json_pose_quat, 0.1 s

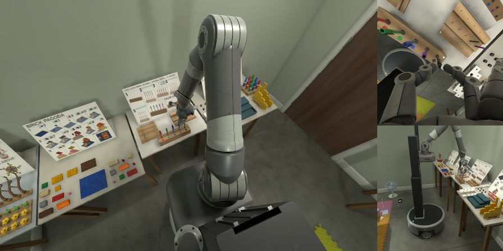R 544 -32 946, 12 -3 -99, 66 -74 10, 14, tips 0 -19 176, 30 125 157, 0 18 178, -30 123 159. Base. Head -20 58. Camera 5 133 1768, 50 -18 -85, -34 -94 0
{"arm": {"position": [0.544, -0.032, 0.946], "rotation": [0.036, 0.932, 0.358, 0.050], "gripper": 0.014, "thumb": [0.000, -0.019, 0.176], "index": [0.030, 0.125, 0.157], "middle": [0.000, 0.018, 0.178], "ring": [-0.030, 0.123, 0.159]}, "base": [0.000, 0.000, 0.000], "head": [-0.347, 1.013]}

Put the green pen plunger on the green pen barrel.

{"arm": {"position": [0.548, -0.034, 0.961], "index": [0.030, 0.124, 0.157], "middle": [0.000, 0.017, 0.178], "ring": [-0.030, 0.125, 0.157]}}
